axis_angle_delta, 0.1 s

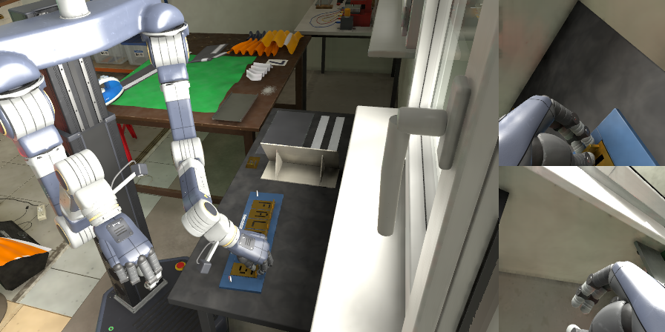R 439 -244 966, 4 -1 -100, 99 -14 4, 20, tips 15 29 124, 23 65 125, 7 65 125, -10 40 66, -22 39 60. L 482 37 746, -14 27 -95, -91 -41 2, 2, tips 14 -38 125, 23 -55 125, 6 -55 126, -11 -43 56, -22 -42 51. Base. Camera 955 -507 1579, -53 62 -57, 79 61 -7

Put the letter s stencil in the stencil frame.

right position: 0.0 0.0 0.0; gripper: 2.1; thumb: 0.0 -0.1 0.0; index: 0.0 0.1 0.0; ring: 0.0 0.0 0.0; little: 0.0 0.0 0.0
left position: 0.0 0.1 -0.2; rotation: 0.30 0.94 0.17 0.1; gripper: 0.9; thumb: 0.0 0.3 -0.1; index: 0.0 -0.5 0.0; middle: 0.0 -0.4 0.0; ring: 0.0 0.0 0.0; little: 0.0 0.0 0.0
base: 0.0 0.0 0.0
